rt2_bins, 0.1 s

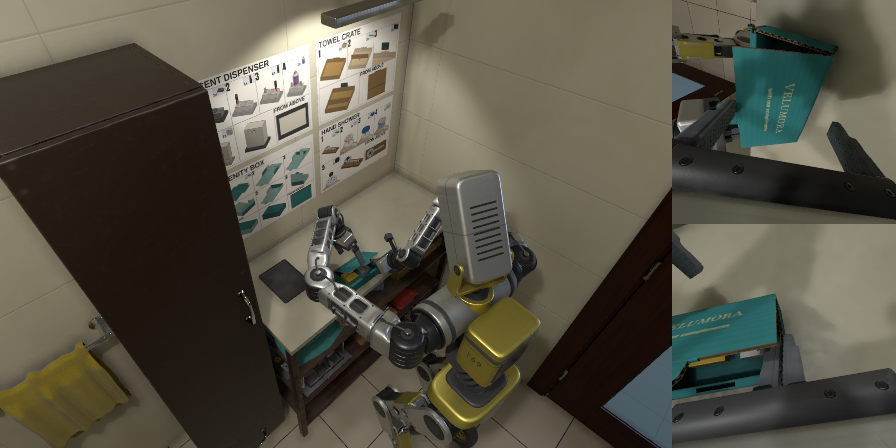R 465 -54 858, 70 8 -71, 10 -99 -2, 2. L 502 35 922, -29 -27 -92, 95 8 -32, 110. Base. Camera -257 662 2032, 58 -43 -69, -60 -80 0

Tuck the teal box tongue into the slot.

0 128 128 128 128 128 128 255 123 127 122 132 132 126 0 128 128 128
